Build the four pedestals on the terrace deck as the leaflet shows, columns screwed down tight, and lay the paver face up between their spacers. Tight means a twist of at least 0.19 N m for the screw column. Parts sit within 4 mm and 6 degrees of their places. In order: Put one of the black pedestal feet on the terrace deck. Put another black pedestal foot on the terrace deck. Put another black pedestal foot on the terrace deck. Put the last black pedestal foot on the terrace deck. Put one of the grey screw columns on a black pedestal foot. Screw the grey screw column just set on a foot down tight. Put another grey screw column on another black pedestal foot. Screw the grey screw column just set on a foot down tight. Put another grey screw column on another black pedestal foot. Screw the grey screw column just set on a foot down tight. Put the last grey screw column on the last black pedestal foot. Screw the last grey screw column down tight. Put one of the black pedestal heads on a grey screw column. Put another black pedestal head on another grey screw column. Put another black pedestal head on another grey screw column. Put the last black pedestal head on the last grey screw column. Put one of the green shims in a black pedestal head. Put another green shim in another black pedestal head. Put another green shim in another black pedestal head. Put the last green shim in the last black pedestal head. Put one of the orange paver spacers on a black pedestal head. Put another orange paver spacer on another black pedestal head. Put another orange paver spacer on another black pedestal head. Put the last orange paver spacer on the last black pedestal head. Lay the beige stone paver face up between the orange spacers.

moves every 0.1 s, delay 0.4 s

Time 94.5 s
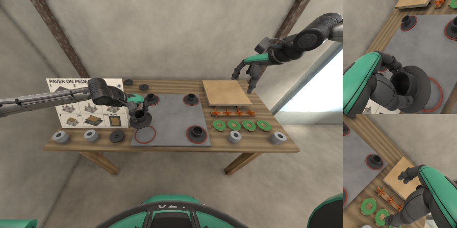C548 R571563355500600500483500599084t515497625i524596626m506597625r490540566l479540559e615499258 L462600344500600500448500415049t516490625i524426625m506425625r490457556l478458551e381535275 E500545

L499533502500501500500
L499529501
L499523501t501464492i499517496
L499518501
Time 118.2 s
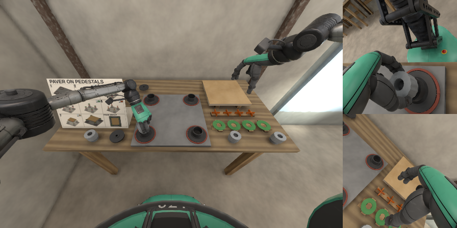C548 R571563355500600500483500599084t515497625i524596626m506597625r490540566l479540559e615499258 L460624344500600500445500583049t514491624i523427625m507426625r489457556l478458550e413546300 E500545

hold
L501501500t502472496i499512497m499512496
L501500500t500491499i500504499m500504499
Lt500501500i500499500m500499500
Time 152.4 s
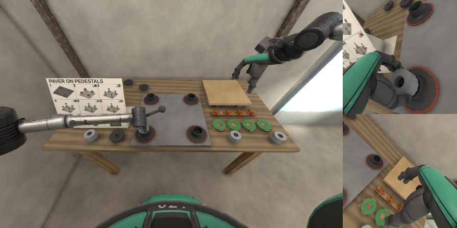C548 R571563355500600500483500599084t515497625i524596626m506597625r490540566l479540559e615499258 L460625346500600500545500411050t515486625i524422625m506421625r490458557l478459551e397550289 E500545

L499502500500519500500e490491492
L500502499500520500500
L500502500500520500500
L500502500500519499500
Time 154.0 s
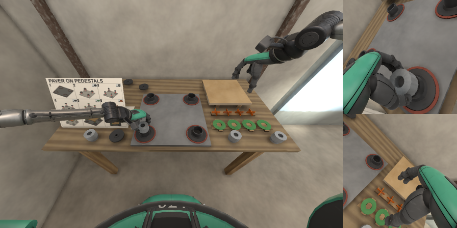C548 R571562355500600500483500599084t515497625i524596626m506597625r490540566l479540559e615499257 L460624346500600500438500421050t515486625i524422625m506421625r490458556l478458551e386536281 E500545

L499502500499519500500
L499502500500520500500
L499503499500520500500
L500503499500520500500
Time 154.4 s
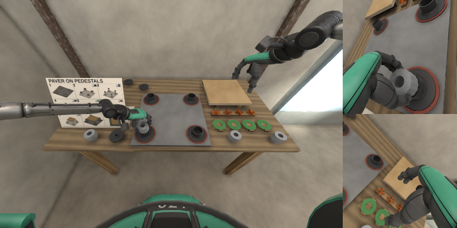C548 R571563355500600500483500599084t515497625i524596626m506597625r490540566l479540559e615499257 L460625346500600501419500442050t515486625i524422625m506421625r490458556l478458551e387533284 E500545

L500503499499519500500
L500503499499519500500
L500503499500520500500e511506509
L500503499500520500500
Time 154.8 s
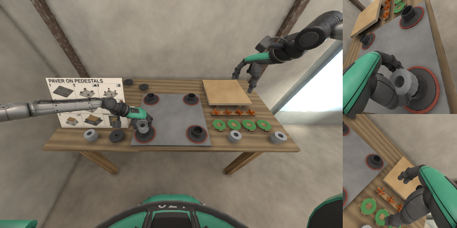C548 R571563355500600500483500599084t515497625i524596626m506597625r490540566l479540559e615499257 L460625346500600501406500467049t515486625i524422625m506421625r490458556l478458551e388538284 E500545

L500503499499520500500
L500503500499519500500
L500503500499519500500
L500502500500520500500
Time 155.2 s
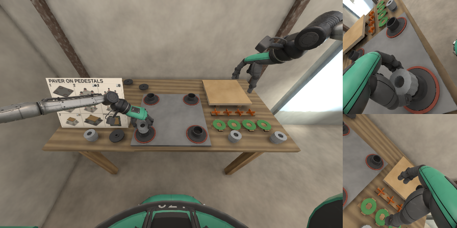C548 R571563355500600500483500599084t515497625i524596626m506597625r490540566l479540559e615499257 L460625346500600501400500494049t515486625i524422625m506421625r490458556l478458551e391542287 E500545

L500502500500520500500
L500503500500520500500e516502512
L500503500500519501500
L500503500499519501500
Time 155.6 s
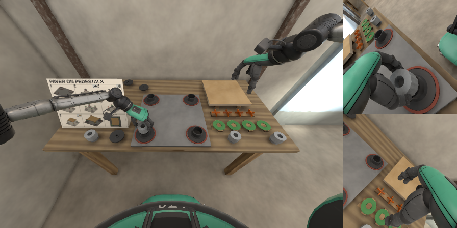C548 R571563355500600500483500599084t515497625i524596626m506597625r490540566l479540559e615499258 L460626346500600500403500522049t515486625i524422625m506421625r490458556l478458551e396544291 E500545

L500503500499520500500
L500503500500520500500
L500503499500520500500
L500503500500519501500
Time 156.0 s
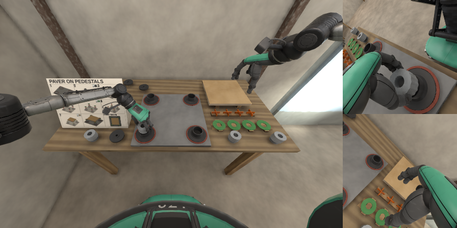C548 R571563355500600500483500599084t515497625i524596626m506597625r490540566l479540559e615499258 L460625346500600501413500549049t516486625i524422625m506421625r490458556l478458551e402545295 E500545

L500503500500517501500
L500502500500515500500e516499508
L500502500499512500500
L500503500499509501500
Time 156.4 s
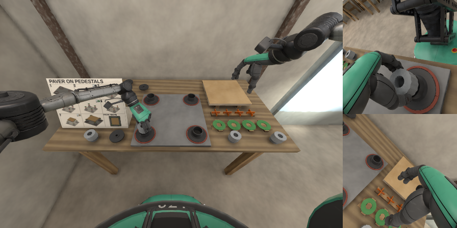C548 R571563355500600500483500599084t515497625i524596626m506597625r490540566l479540559e615499258 L460625346501600500430500572049t516486625i524422625m506421625r490458556l478458551e409546299 E500545

L500503500500505501500
hold
hold
L500502500t500482497i499509499m500508498
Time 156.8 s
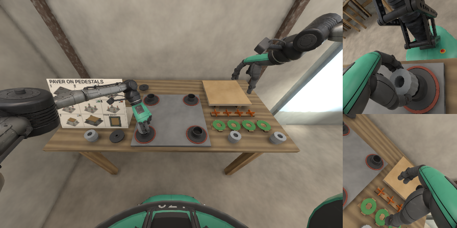C548 R571563355500600500483500599084t515497625i524596626m506597625r490540566l479540559e615499258 L460626346501600500447500585049t516486625i524422625m506421625r490458556l478458551e415546302 E500545

Lt501500500i500501500m500501500
Lt500501500i500499500m500499500
Lt500501500i500498500m500499500
Lt500501500i500498500m500498500
Lt500502500i500497500m500497500
Lt500508500i500492500m500491500r500500503l500501503
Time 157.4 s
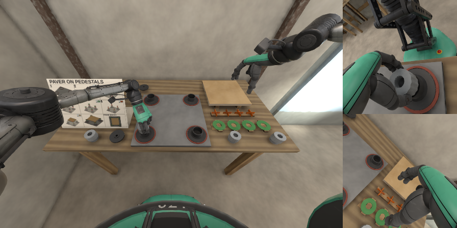C548 R571563355500600500483500599084t515497625i524596626m506597625r490540566l479540559e615499258 L460626346500600500451500587052t516488624i524421625m506420625r490458556l478458551e417546302 E500545

Lt499511500i500489500m500488500r500501504
Lt499508500m500492500r500503505l501502506
Lr500501505l500501504
Lr500500504l500500503
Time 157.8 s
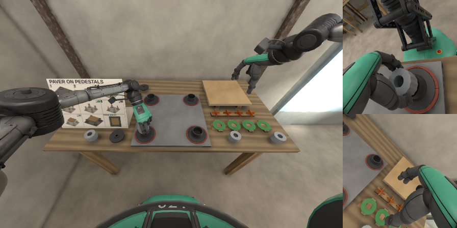C548 R571563355500600500483500599084t515497625i524596626m506597625r490540566l479540559e615499258 L460626346500600500451500587057t516490625i524418625m506417625r490458556l478458551e417547302 E500545

Lt500499500r500499503l500500502
Lt500499500r500500502
Lr500500502
L500499500l501500501
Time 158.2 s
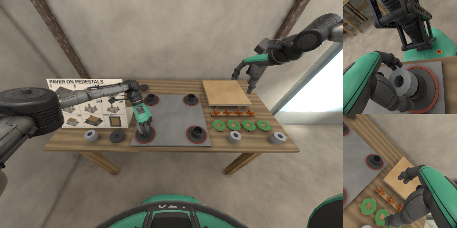C548 R571563355500600500483500599084t515497625i524596626m506597625r490540566l479540559e615499258 L460626346500600500451500587076t515499625i524408625m506408625r490460563l478460557e417547302 E500545

L500498500r500500501
L500498500
Ll500501501
L500499500
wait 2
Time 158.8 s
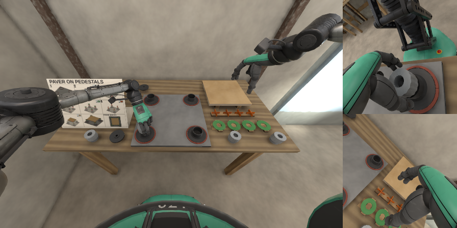C548 R571563355500600500483500599084t515497625i524596626m506597625r490540566l479540559e615499258 L460626346500600500451500587076t515499625i524408625m506408625r490459566l479460559e417547302 E500545

hold
L500500500500496500500
L500500499500491500500
L500500499500485500500
L499500500500479499500
L499500500500473499500e475497489
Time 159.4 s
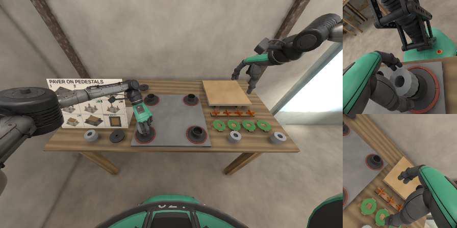C548 R571563355500600500483500599084t515497625i524596626m506597625r490540566l479540559e615499258 L460626346500600500451500587076t515499625i524408625m506408625r490460566l479461560e417546302 E500545

L499500500500469500500
L500499499500468500500
L500498499500468500500
L500500499500468499500e475494482
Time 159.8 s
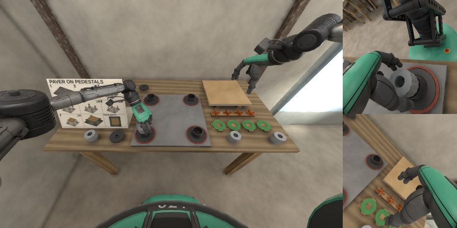C548 R571564355500600500483500599084t515497625i524596626m506597625r490540566l479540559e615499258 L460626346500600500434500575076t515499625i524408625m506408625r490460566l479461560e411547299 E500545

L500500500501468499500
L500500500501469500500
L499500499500469500500
L500499499500468500500e485488487
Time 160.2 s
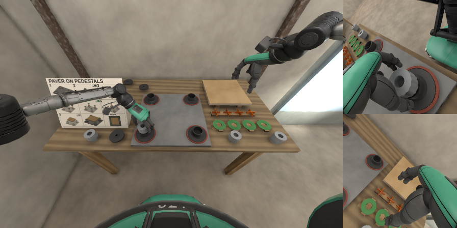C548 R571563355500600500483500599084t515497625i524596626m506597625r490540566l479540559e615499257 L460625345499600500407500537076t515499625i524408625m506408625r490460566l479461560e400545293 E500545

L500500500500468500500
L500500500501471500500
L500500499500473500500
L500499499500475499500
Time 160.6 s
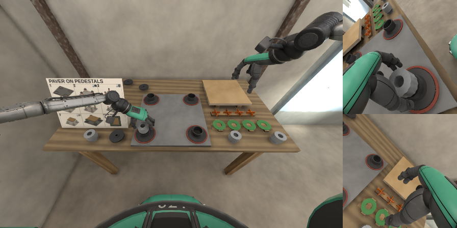C548 R571563355500600500483500599084t515497625i524596626m506597625r490540566l479540559e615499257 L460625345500600500400500491076t515499625i524408625m506408625r490460566l479461560e391541286 E500545

L501499499500475499500e496500495
L501499499500475500500
L499500500500472501500
L499500501500469500500
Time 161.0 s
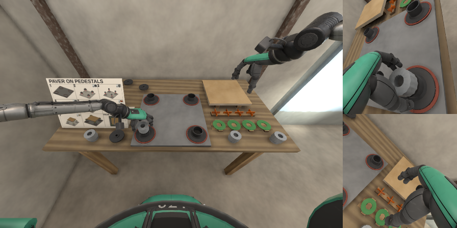C548 R571563355500600500483500599084t515497625i524596626m506597625r490540566l479540559e615499258 L460625346499600500414499450076t515499625i524408625m506408625r490460566l479461560e388535284 E500545

L499500502501468500500
L499499502501468500500
L500499501500467500500
L501500499500467501500
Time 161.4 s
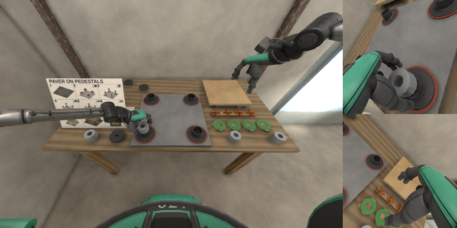C548 R571563355500600500483500599084t515497625i524596626m506597625r490540566l479540559e615499258 L460625345500600499438499422076t515499625i524408625m506408625r490460566l479461560e386537281 E500545

L501500499500468501500
L500500499500468501500e517510515
L500501500500468501500
L501500501500468501500
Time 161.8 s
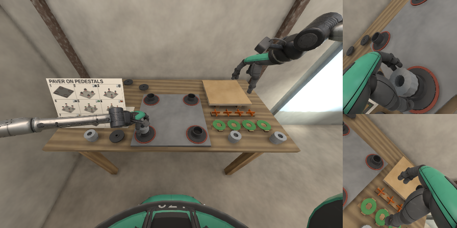C548 R571563355500600500483500599084t515497625i524596626m506597625r490540566l479540559e615499258 L460625346501600500481500402076t515499625i524408625m506408625r490460566l479461560e387544281 E500545

L501501500499468500500
L501500499499468500500e523510516
L500501499499471501500
L500500500500475501500e520503513
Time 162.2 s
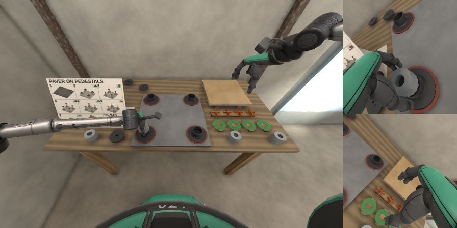C548 R571563355500600500483500599084t515497625i524596626m506597625r490540566l479540559e615499258 L460625346500600501528501404076t515499625i524408625m506408625r490460566l479461560e393549286 E500545

L500500501500481501500
L500499501500487501500
L500500499499494500500
hold
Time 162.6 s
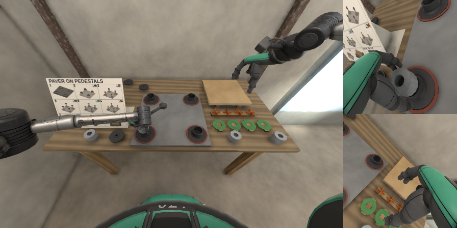C548 R571563355500600500483500599084t515497625i524596626m506597625r490540566l479540559e615499257 L460625345500600500568500426076t515499625i524408625m506408625r490460566l479461560e402554292 E500545

L499500500
L499500500500500500500
Lt500499500i499502500m500502500
Lt500496500i499505500m500505500
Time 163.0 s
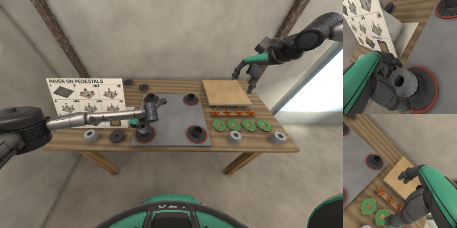C548 R571563355500600500483500599084t515497625i524596626m506597625r490540566l479540559e615499257 L460625346500600500581500442076t515499625i524408625m506408625r490460566l479461560e407555294 E500545

hold
Lt500496500i500505500m500505500
Lt500496500i500505500m500505500
Lt500496500i500505500m500505500
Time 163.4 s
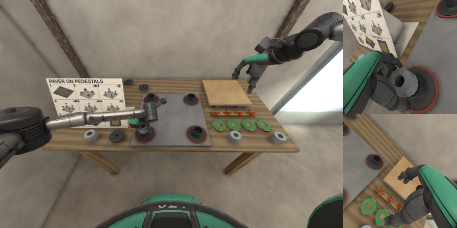C548 R571563355500600500483500599084t515497625i524596626m506597625r490540566l479540559e615499257 L460625346500600500581500442074t515498625i524409625m506409625r490460566l479461560e407555294 E500545

Lt500496500i500505500m500505500
Lt500496500i500505500m500505500
Lt500496500i500505500m500505500
Lt500496500i500499500m500505500
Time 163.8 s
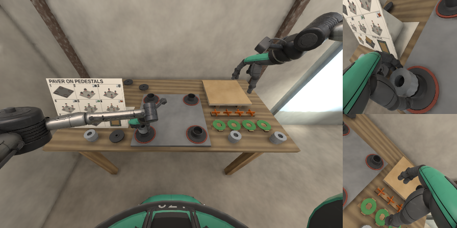C548 R571563355500600500483500599084t515497625i524596626m506597625r490540566l479540559e615499257 L460625346500600500581500442062t515493625i523416625m506415625r490460566l479461560e407555294 E500545

Lt500501500i501500500m501500500
Lt501489499i500506499m500505499r500500499l500499499
Lt501476496i499513498m500511497r500500497l501500497
Lt502466492i498517497m500517495l501500497
Lt502468493r500500497l501500497
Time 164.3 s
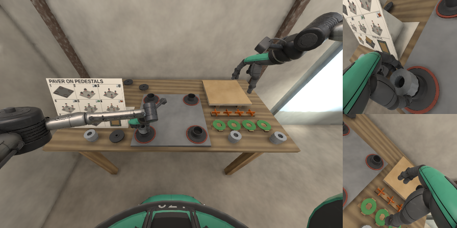C548 R571563355500600500483500599084t515497625i524596626m506597625r490540566l479540559e615499257 L460625346500600500581500442054t515489625i524419625m506420626r490460566l479461560e407555294 E500545

Lt503467492i498519497m500519495r500500497l500500497
Lr500500497
Lr500500497l500500498
Li498518497m500518495r500500497l500499498
hold
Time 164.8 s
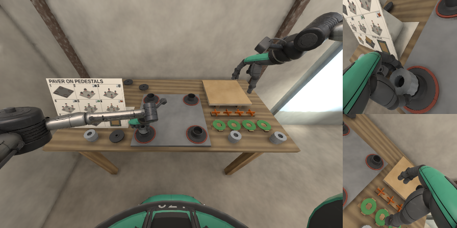C548 R571563355500600500483500599084t515497625i524596626m506597625r490540566l479540559e615499257 L460625345500600500581500442050t515486624i524421625m506421625r490460562l479461556e407555294 E500545

L501500500500502500500
L501501500500505500500r500499498l500499498
L500502500500510500500
L501502500500513500500
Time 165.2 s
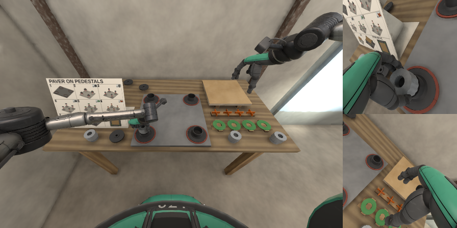C548 R571563355500600500483500599084t515497625i524596626m506597625r490540566l479540559e615499257 L460625346500600500581500442050t515487624i524422625m506422625r490460559l479460553e407555294 E500545

L501502500500516500500r499499499l500499499
L501502500500518500500e488492495
L501502499500520500500
L500502499500520500500t503466492r500498499
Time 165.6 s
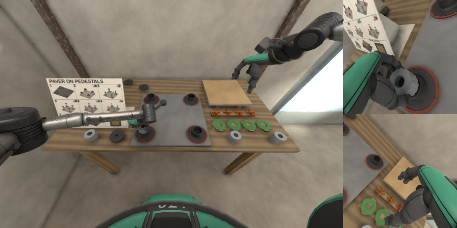C548 R571563355500600500483500599084t515497625i524596626m506597625r490540566l479540559e615499258 L460626346500600500575500434049t515487624i524422625m506422625r490459557l478459551e405554294 E500545

L500502499500520500500
L500503499500519500500
L500503499499519500500
L500502499499520500500
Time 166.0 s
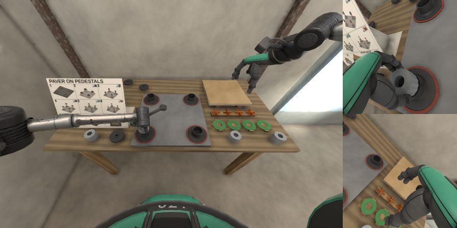C548 R571563355500600500483500599084t515497625i524596626m506597625r490540566l479540559e615499258 L460626346500600500555501417049t515487624i524422625m506422625r490458556l478458551e401551292 E500545

L500502499500520500500e488492492
L500503499500519499500
L500503499500519499500
L500502499500520500500
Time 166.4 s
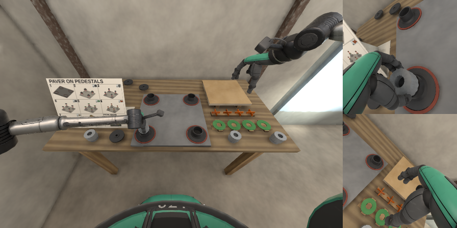C548 R571563355500600500483500599084t515497625i524596626m506597625r490540566l479540559e615499258 L460626346499600500530500405049t515487624i524422625m506422625r490457555l478458550e395549288 E500545

L500502499500520500500
L500502499500520500500
L500502499500519500500e495491495
L500502499499519500500
